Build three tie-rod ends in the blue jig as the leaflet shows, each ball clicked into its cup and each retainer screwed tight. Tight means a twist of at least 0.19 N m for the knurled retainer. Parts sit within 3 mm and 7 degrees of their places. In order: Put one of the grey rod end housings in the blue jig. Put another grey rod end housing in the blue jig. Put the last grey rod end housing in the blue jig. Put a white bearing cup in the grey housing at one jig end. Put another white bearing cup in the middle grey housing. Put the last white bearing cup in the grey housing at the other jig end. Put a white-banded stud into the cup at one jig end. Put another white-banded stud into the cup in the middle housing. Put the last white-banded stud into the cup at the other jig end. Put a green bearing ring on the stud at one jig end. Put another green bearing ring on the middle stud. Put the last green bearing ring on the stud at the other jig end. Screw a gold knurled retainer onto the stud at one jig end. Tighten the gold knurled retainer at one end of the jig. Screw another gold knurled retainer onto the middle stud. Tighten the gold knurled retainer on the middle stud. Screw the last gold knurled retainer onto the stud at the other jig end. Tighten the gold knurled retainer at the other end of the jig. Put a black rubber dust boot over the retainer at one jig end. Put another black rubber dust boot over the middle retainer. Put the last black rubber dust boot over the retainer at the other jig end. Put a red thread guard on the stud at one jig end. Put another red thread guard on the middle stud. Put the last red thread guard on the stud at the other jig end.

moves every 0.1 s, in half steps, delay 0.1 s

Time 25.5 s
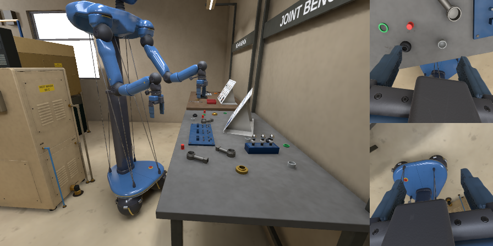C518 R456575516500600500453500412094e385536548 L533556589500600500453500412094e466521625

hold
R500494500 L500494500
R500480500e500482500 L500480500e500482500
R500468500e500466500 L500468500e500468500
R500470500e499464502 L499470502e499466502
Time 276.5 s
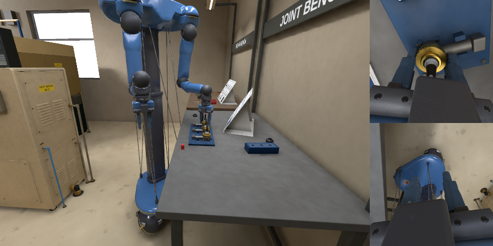C518 R452571447500600500406500466038e425532519 L538596539500600500422500562049e496529607

L497498500500568500490
L499498502500524500490
L499500502500506500490
L499500502500504500490
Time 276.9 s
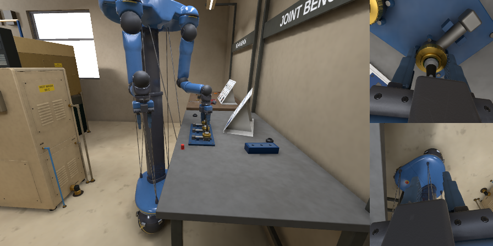C518 R452571447500600500406500466038e425532519 L537596539500600500452500588049e495529607

L499500502500502500490
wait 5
L499500502502530501500
L499500502502552501500
L499500502500538500500
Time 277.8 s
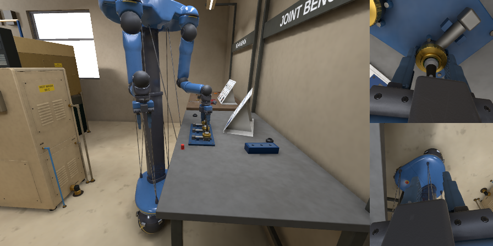C518 R452571447500600500406500466038e425532519 L537596539500600500460500592050e496529607

hold
hold
L499498502500502500514
L499498502500502500513
hold
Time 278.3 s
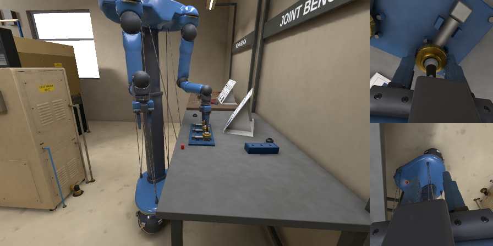C518 R452571447500600500406500466038e425532519 L537596539500600500476500597049e495529607

hold
hold
hold
L500498500
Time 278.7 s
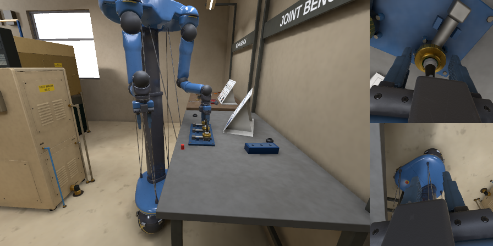C518 R452571447500600500406500466038e425532519 L537595539500600500476500597063e495529607

L500484500
L504468501500498500500
L520450513499490502500
L539438528497480500496
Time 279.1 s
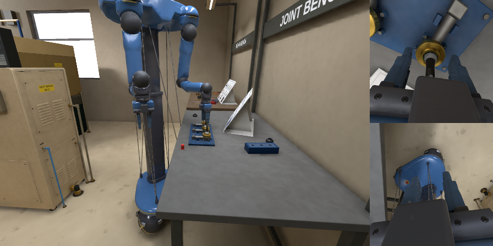C518 R452571447500600500406500466038e425532519 L538590540500600500475500597062e495529607

L559442541496470502500
L573454549495462504500
L578460553495458504500
L581460552496458502500
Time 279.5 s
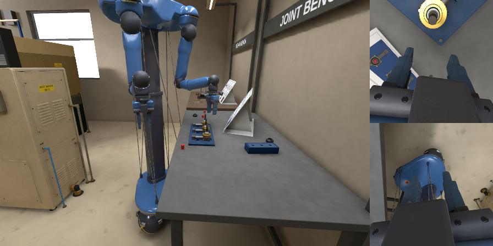C518 R451571447500600500406500466038e425532519 L552579549498600495452503588058e490529602

L581460552494460501500
L581460555493460502500
L580460557495458504500
L579462558494458501500
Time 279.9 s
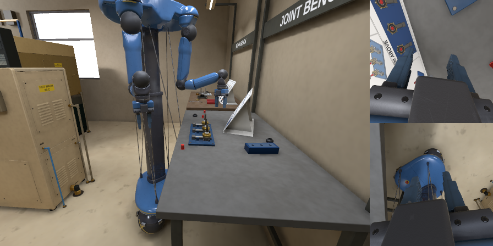C518 R452571447500600500406500466038e425532519 L569570561498599489427506568058e495531592

L576464566494456495500
L571468572493456492500
L566472578492456491500
L561474585492456494500
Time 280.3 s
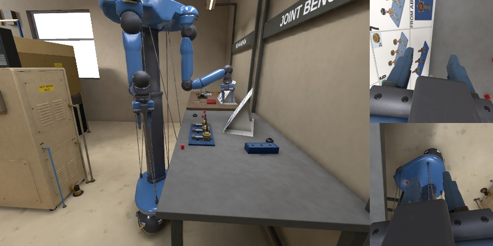C518 R452571447500600500406500466038e425532519 L585562576506598483409512541058e506532587

L557476587492456494500
L556478588492456497500
L557484587492456501500
L561492585491456505500
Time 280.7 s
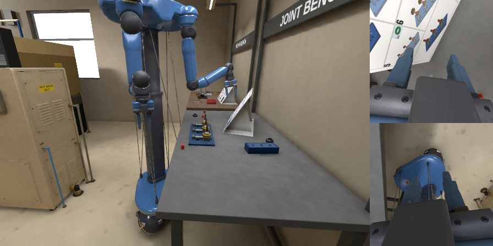C518 R451571447500600500406500466038e425532519 L597557595515597480402516507058e516532589

L566504578490458510500
L569518571489460514500
L574530565490460510500
L576540559492458504500
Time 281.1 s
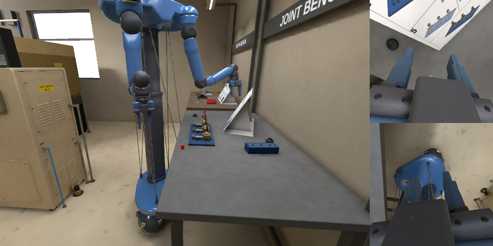C518 R452571447500600500406500466038e425532519 L612559612514596476403507475058e532528596

L575550550493454500500
L572560541493454500500
L565572530493454500500
L561582522492454497500
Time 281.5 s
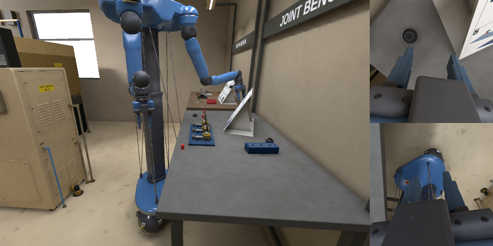C518 R452571447500600500406500466038e425532519 L629571622520595475417503444058e543523603

L556586513492456497500
L549582508494460498500
L536562505497470498500
L523538503500482497500
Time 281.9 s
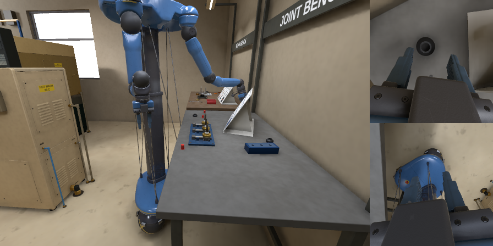C518 R452571447500600500406500466038e425532519 L640589625529593478439500421058e551519606

L510518500500492497500
hold
hold
hold
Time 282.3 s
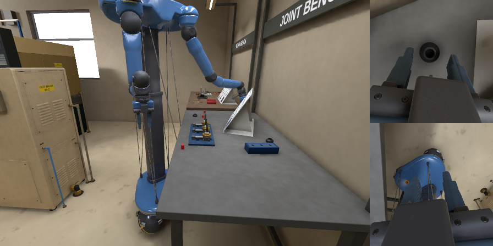C518 R452571447500600500406500466038e425532519 L642593626531593479443500418058e553517607

L503510500
L504522498
L508532496
L510538497
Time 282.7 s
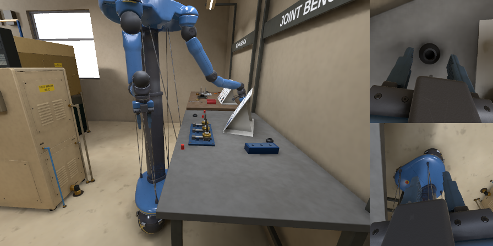C518 R452571447500600500406500466038e425532519 L643596625531593479443500418058e554516607

L507534498
L504522498500498500460
L503510500500500500460
L500504500500500500460
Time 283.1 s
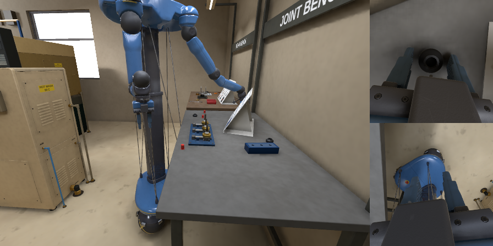C518 R452571447500600500406500466038e425532519 L644603625531593479444500417058e560512609

L500500500
L498500499500500500460
L500500500500500500490
L500500500500500500490
L500500500500500500490
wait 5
L500482500
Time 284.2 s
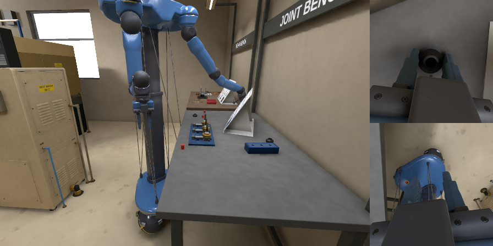C518 R452571447500600500406500466038e425532519 L644603625531593479444500417041e561512610

L500460500
L494432498
L487408497
L466398492500510500500
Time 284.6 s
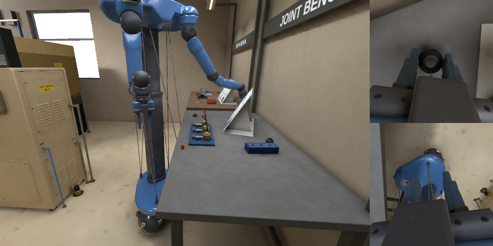C518 R452571447500600500406500466038e425532519 L644594625531593479444500417041e555516607

L444398487500522500500
L424404484499528502500
L409410480499532502500
L404422464499534502500
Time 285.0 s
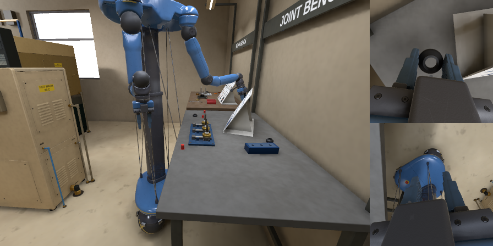C518 R452571447500600500406500466038e425532519 L632572622529593476434501425041e543523603

L404434444499536502500
L414452418499538502500
L427470398499536502500
L435482384498534499500
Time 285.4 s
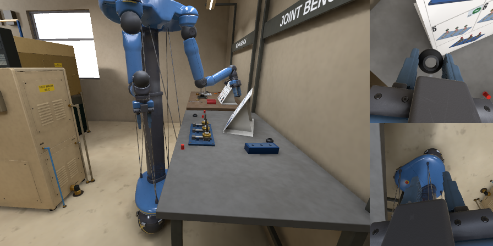C518 R451571447500600500406500466038e425532519 L612557610521593469417501445041e531528597

L440488381499532494500
L440490381498530493500
L439488382496530495500
L439488382498532496500
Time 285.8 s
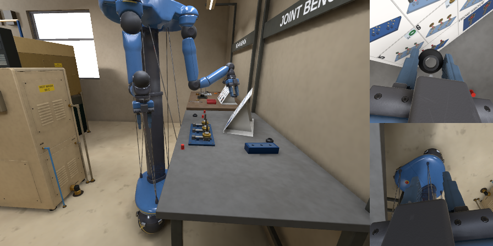C518 R452571447500600500406500466038e425532519 L599554585517592465406504466041e517531589

L439488382497534498500
L439488380496534499500
L439488380497534500500
L438490381499532502500
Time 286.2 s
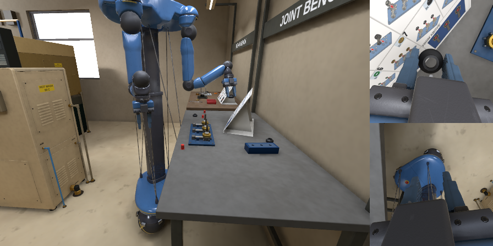C518 R451571447500600500406500466038e425532519 L585551559510592461401506490041e508532587

L436488383498532503500
L431486389496534502500
L425486397496536502500
L419502402500538503500
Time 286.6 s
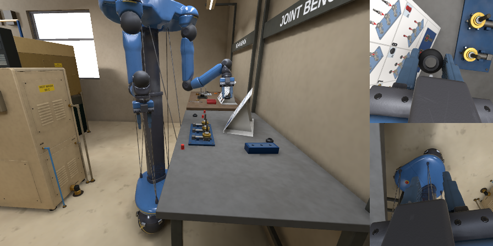C518 R452571447500600500406500466038e425532519 L571549534499592460401506514041e507532587

L417528408507540508500
L422548407507538508500
L430556403504534505500
L435560402500532503500
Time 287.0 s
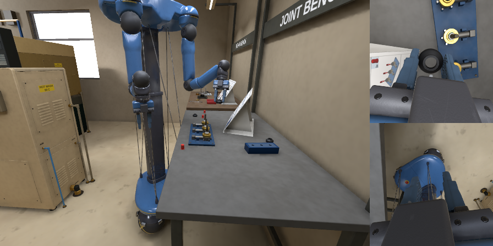C518 R451571447500600500406500466038e425532519 L553553513485593466409501542041e510532584

L437562401497534500500
L438560407497532500500
L442554412499530502500
L454542429500524500500
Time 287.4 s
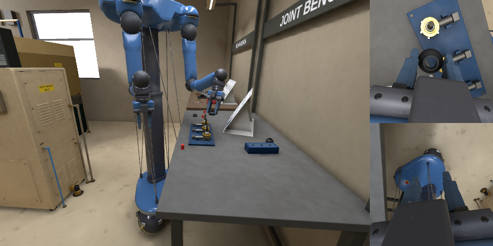C518 R452571447500600500406500466038e425532519 L540567492477593471422500563041e514531576

L470528454498516499500
L483516477
hold
hold
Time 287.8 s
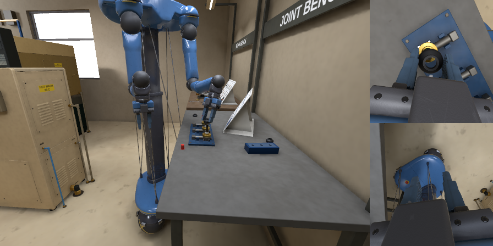C518 R452571447500600500406500466038e425532519 L532574481473593474431500572041e516530569

hold
L502504497
L503512492
L502526494
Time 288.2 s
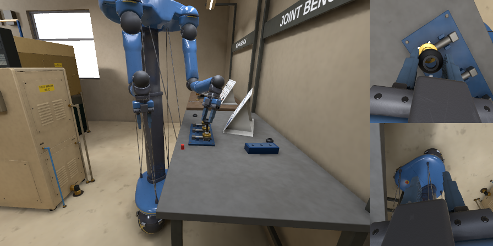C518 R452571447500600500406500466038e425532519 L532574481473593474431500572041e516530569

L500538500
L499548502
L499552502
L500544500
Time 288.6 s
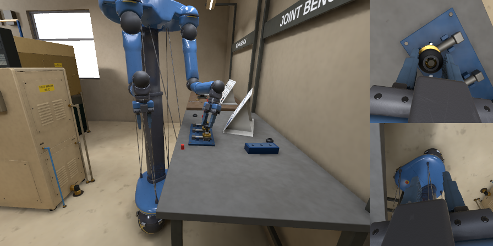C518 R452571447500600500406500466038e425532519 L532582480473593474431500572041e516530568

L502532501
L502524501
L500518500
L500510500
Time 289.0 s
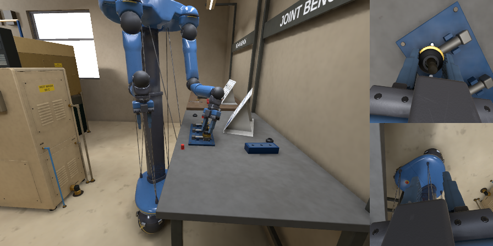C518 R452571447500600500406500466038e425532519 L532590480473593474431500572041e516530568

hold
hold
hold
L500504500500500500514
L500504500500500500513
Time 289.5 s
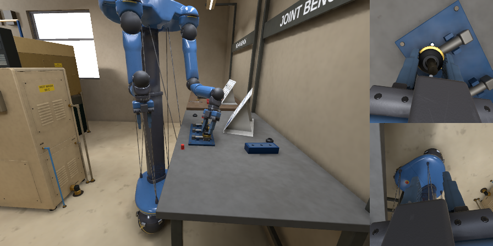C518 R452571447500600500406500466038e425532519 L533591480473593474431500572041e516530568

hold
hold
L500488500
L500472500
